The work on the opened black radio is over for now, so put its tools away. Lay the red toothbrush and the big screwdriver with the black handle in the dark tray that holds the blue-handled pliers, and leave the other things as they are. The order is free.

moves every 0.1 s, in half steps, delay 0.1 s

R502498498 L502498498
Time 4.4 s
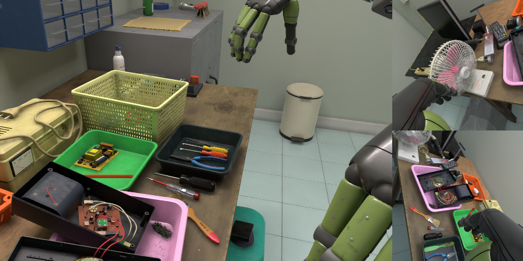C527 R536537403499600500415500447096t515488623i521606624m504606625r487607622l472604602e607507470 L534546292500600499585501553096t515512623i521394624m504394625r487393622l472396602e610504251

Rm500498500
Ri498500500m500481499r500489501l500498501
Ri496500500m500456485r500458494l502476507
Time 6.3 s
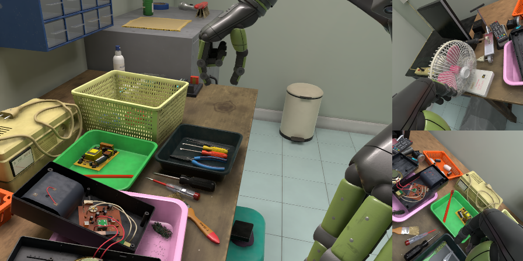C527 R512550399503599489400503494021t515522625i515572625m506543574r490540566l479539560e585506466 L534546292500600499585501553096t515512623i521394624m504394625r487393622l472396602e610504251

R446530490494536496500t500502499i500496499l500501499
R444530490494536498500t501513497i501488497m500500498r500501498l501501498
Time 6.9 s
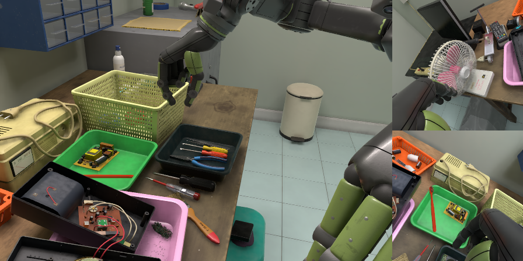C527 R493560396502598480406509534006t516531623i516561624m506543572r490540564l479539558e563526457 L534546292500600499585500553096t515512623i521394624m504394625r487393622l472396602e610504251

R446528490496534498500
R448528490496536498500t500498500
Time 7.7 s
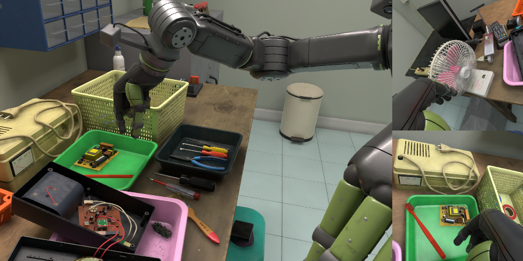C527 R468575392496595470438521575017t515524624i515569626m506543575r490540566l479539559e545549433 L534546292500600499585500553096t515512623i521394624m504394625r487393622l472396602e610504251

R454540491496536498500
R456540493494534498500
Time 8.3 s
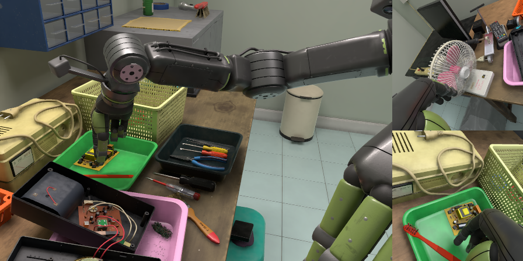C527 R454589389490594468463527589017t515524624i515569626m506543575r490540566l479539559e538553414 L534546292500600499585500553096t515512623i521394624m504394625r487393622l472396602e610504251

hold
hold
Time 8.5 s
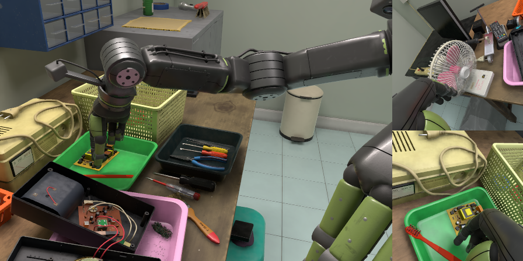C527 R453590389489594467463527589017t515524624i515569626m506543575r490540566l479539559e537553413 L534546292500600499585500553096t515512623i521394624m504394625r487393622l472396602e610504251

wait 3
R504494498
hold
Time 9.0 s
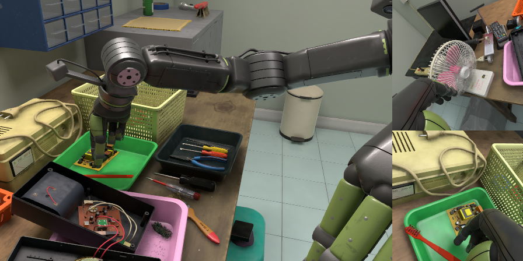C527 R453590389489594467463527589017t515524624i515569626m506543575r490540566l479539559e537553413 L534546292500600499585500553096t515512623i521394624m504394625r487393622l472396602e610504251

hold
R502496500
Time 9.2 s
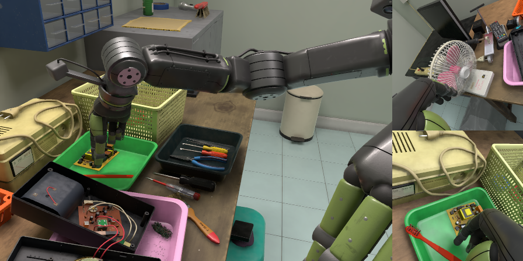C527 R453590389489594467463527589017t515524624i515569626m506543575r490540566l479539559e537553413 L534546292500600499585500553096t515512623i521394624m504394625r487393622l472396602e610504251

hold
R502500500
R500512498
R498526496
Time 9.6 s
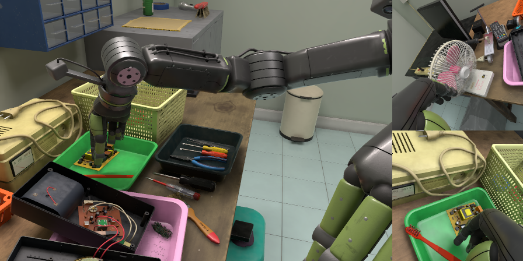C527 R453590389489594467463527589017t515524624i515569626m506543575r490540566l479539559e537553413 L534546292500600499585500553096t515512623i521394624m504394625r487393622l472396602e610504251

R498532496
R500532498e500504496
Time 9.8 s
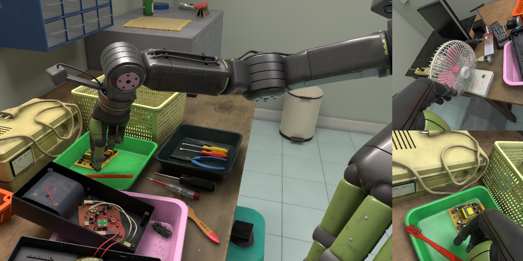C527 R453593389489594467463527589017t515524624i515569626m506543575r490540566l479539559e537554412 L534546292500600499585500553096t515512623i521394624m504394625r487393622l472396602e610504251

R500526498
R502516500
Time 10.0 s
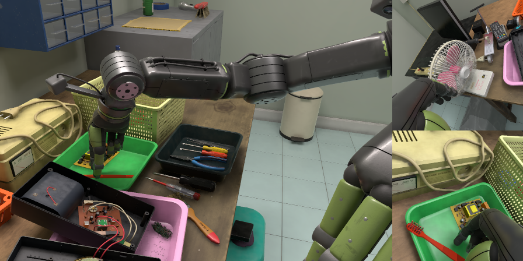C527 R452597388489594468463527589017t515524624i515569626m506543575r490540566l479539559e537554412 L534546292500600499585500553096t515512623i521394624m504394625r487393622l472396602e610504251

R504508500
hold
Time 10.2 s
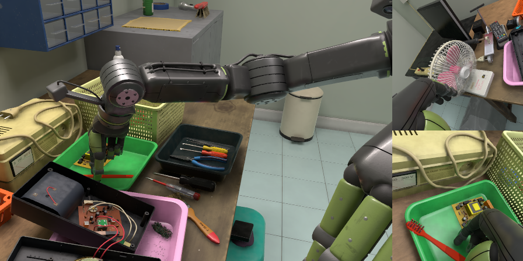C527 R452599388489594467463527589017t515524624i515569626m506543575r490540566l479539559e538555412 L534546292500600499585500553096t515512623i521394624m504394625r487393622l472396602e610504251

R502496500
hold
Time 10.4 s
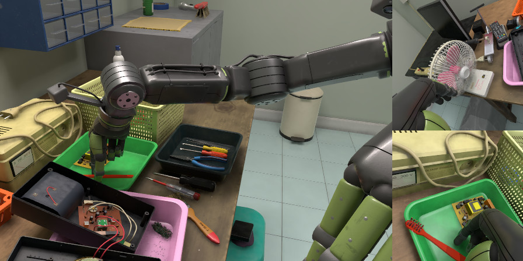C527 R452599389489594467463527589017t515524624i515569626m506543575r490540566l479539559e538555412 L534546292500600499585500553096t515512623i521394624m504394625r487393622l472396602e610504251

Rt500505500i500495500
hold
Rt500505500i500494500
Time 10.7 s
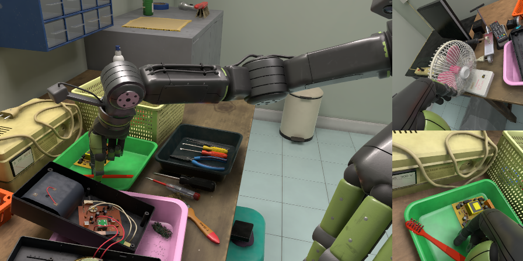C527 R452599389489594467463527589013t515527624i515567626m506543575r490540566l479539559e538555412 L534546292500600499585500553096t515512623i521394624m504394625r487393622l472396602e610504251

Rt500504500i500494500
Rt500504500i500494500
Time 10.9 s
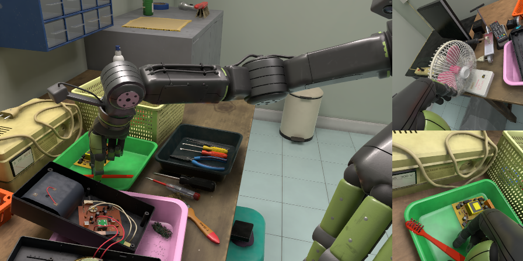C527 R452599389489594467463527589008t515530624i516564626m506543575r490540566l479539559e538555412 L534546292500600499585500553096t515512623i521394624m504394625r487393622l472396602e610504251

Rt500504500i501494500
Rt500504500i501494500
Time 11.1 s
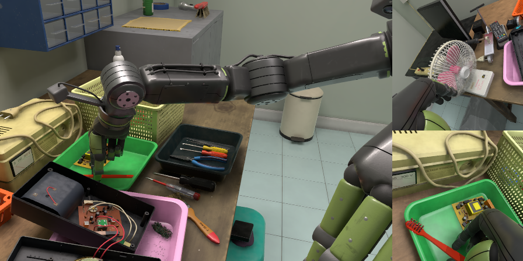C527 R452599389489594467463527589004t515532624i516560626m506543575r490540566l479539559e538555412 L534546292500600499585500553096t515512623i521394624m504394625r487393622l472396602e610504251

Rt500504500i501494500
Rt500503499i500496498m500500499
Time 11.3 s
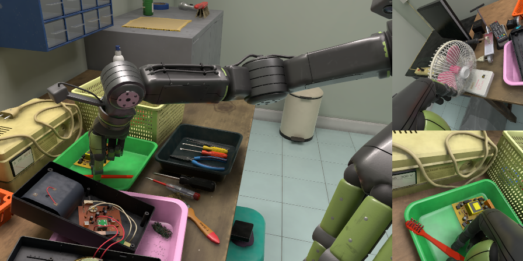C527 R452599389489594467463527589002t515533625i516558626m506543575r490540566l479539559e538555412 L534546292500600499585500553096t515512623i521394624m504394625r487393622l472396602e610504251

Rt500507498i501492497m500500498r500500498l500500499
Rt501512496i502489495m500500497r500500497l501500497
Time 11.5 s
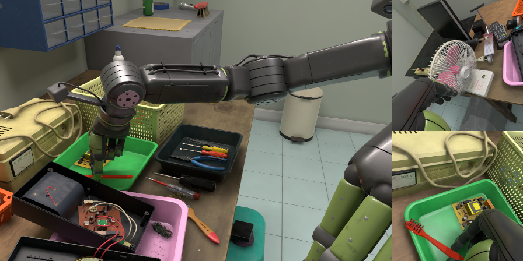C527 R452599389489594467463527589001t515533625i516556626m506543574r490540565l479539559e538555412 L534546292500600499585500553096t515512623i521394624m504394625r487393622l472396602e610504251

Rm500500497
Rt501513496i502488496m500500497r500500497l501500497
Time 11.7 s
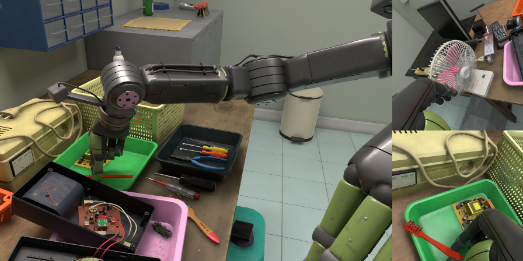C527 R452599389489594467463527589001t515534624i516556625m506544572r490540564l479539557e538555412 L534546292500600499585500553096t515512623i521394624m504394625r487393622l472396602e610504251

Rt501512496m500500497r500500497
Rm500500497r500500497l500500498
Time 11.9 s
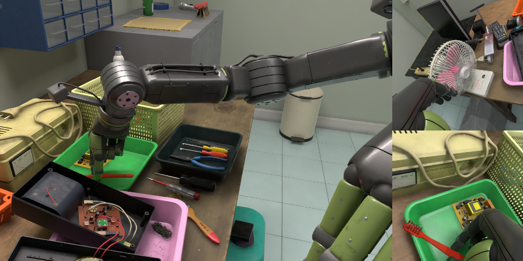C527 R452599389489594467463527589001t515534624i516556626m506544570r490540562l479539556e538555412 L534546292500600499585500553096t515512623i521394624m504394625r487393622l472396602e610504251

Rm500500497r500500497l500500498
hold
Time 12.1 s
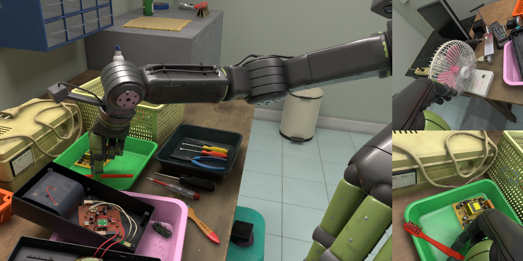C527 R452599389489594467463527589000t515535624i516556626m506544568r490540560l479539555e538555412 L534546292500600499585500553096t515512623i521394624m504394625r487393622l472396602e610504251

R502494500m500500497r500501497l500501498
R502486500
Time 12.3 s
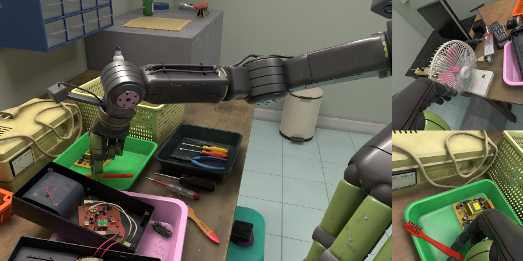C527 R452599389489594467463527589001t515535624i516556626m506544567r491540559l479540554e538555412 L534546292500600499585500553096t515512623i521394624m504394625r487393622l472396602e610504251

R502474500m500500497l500501498
R504458500r499501499
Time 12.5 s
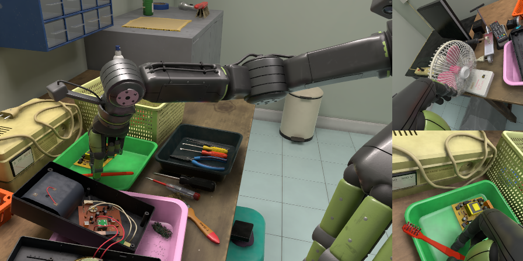C527 R452597389489594467463527589001t515535624i516556626m506544565r491541557l479541552e537554412 L534546292500600499585500553096t515512623i521394624m504394625r487393622l472396602e610504251

R504446500
R502442500t502511497m500501499r499501499l500501499
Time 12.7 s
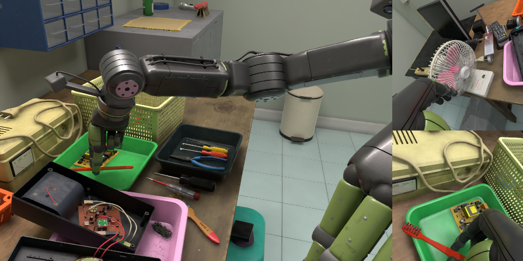C527 R452593389489594467463527589001t515535624i516556626m506544564r490541557l479541551e537553412 L534546292500600499585500553096t515512623i521394624m504394625r487393622l472396602e610504251

R502446500
R502466498
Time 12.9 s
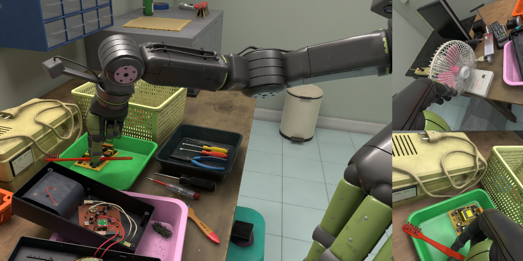C527 R452587389489594467463527589001t515534624i516556626m506545563r490542556l478541551e536551412 L534546292500600499585500553096t515512623i521394624m504394625r487393622l472396602e610504251

hold
hold
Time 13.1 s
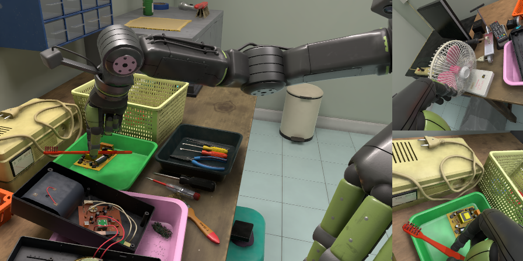C527 R452585388489594467463527589001t515534624i516556626m506545563r490542556l478542551e536550412 L534546292500600499585500553096t515512623i521394624m504394625r487393622l472396602e610504251

hold
R528496505504496500500
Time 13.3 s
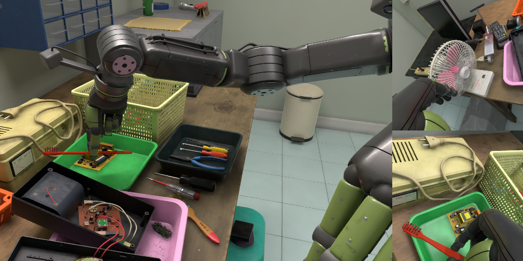C527 R452585388489594467463527589001t515534624i516556626m506545563r490542556l478542551e536550412 L534546292500600499585500553096t515512623i521394624m504394625r487393622l472396602e610504251

R554496512508492500500
R577498520512488500500
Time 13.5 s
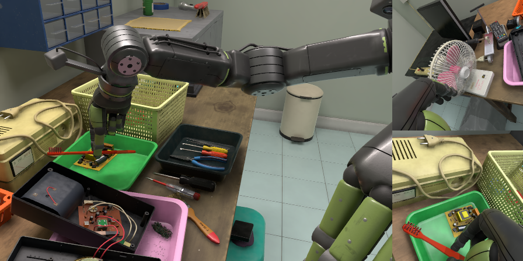C527 R455585389490595469461525589001t515534624i516556626m506545563r490542556l478542551e537550414 L534546292500600499585500553096t515512623i521394624m504394625r487393622l472396602e610504251

R591498523514486498500
R603498525516484498500e542498585
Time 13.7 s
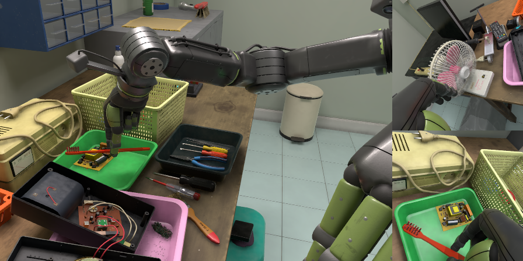C527 R464585392491596474457520588001t515534624i516556626m506545563r490542556l478542551e540553421 L534546292500600499585500553096t515512623i521394624m504394625r487393622l472396602e610504251

R607498527516482498500
R607500531516482498500
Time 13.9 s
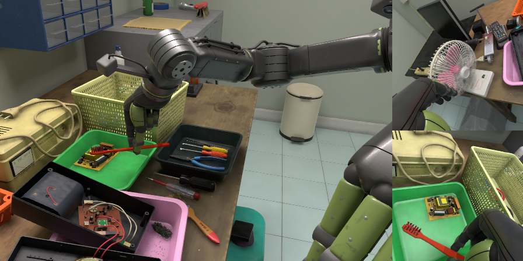C527 R475585395492597479452514586001t515534624i516556626m506545563r490542556l478542551e545553431 L534546292500600499585500553096t515512623i521394624m504394625r487393622l472396602e610504251

R601500537514484498500
R592502553516484496500
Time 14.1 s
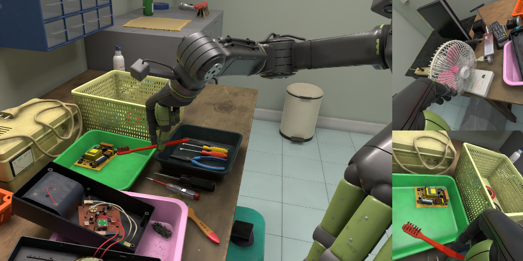C527 R485585399493599485446509584001t515534624i516556626m506545563r490542556l478542551e550551440 L534546292500600499585500553096t515512623i521394624m504394625r487393622l472396602e610504251

R578504570516484496500t502512496r500501500
R562516580512486498500
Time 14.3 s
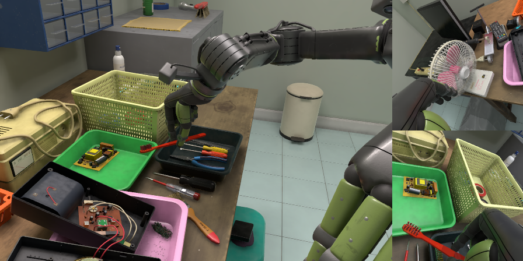C527 R496586407495600492440503580001t515534624i516556626m506545563r490542556l478542551e559539453 L534546292500600499585500553096t515512623i521394624m504394625r487393622l472396602e610504251

R548530579510490498500
R532546553506494498500
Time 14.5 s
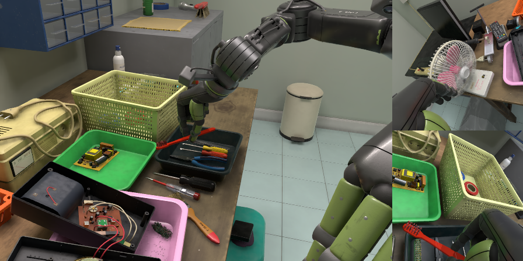C527 R500588414495600495438501578001t515534624i516556626m506545563r490543556l478542551e562532457 L534546293500600499585500553096t515512623i521394624m504394625r487393622l472396602e610504251

R515552526
R506546508
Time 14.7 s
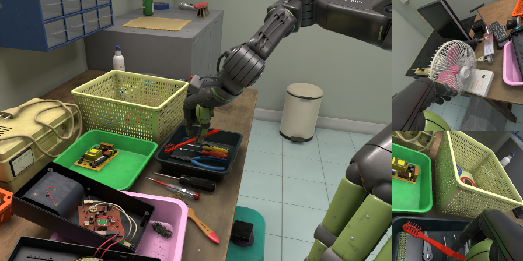C527 R502594419495600496436500577001t515534624i516556626m506545563r490543556l478542551e565522459 L534545292500600499585500553096t515512623i521394624m504394625r487393622l472396602e610504251

R504530502
R504514500
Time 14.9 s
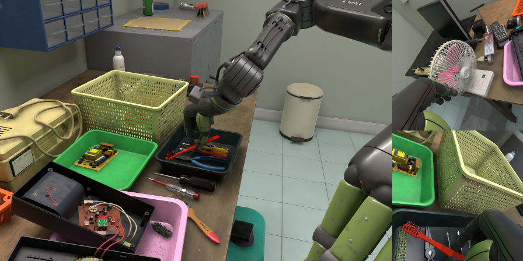C527 R503599419496600496436500577001t515534624i516556626m506545563r490543556l478542551e565523459 L534546292500600499585500553096t515512623i521394624m504394625r487393622l472396602e610504251

hold
hold
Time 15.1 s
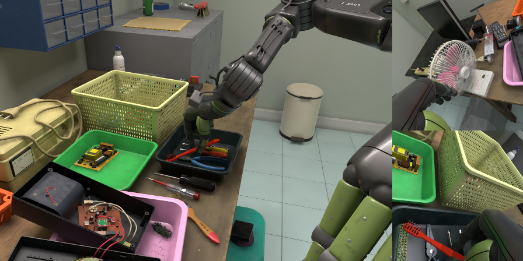C527 R503600419496600496436500577001t515534624i516556626m506545563r490543556l478542551e565524459 L534546292500600499585500553096t515512623i521394624m504394625r487393622l472396602e610504251

hold
Rt502509498i501491497
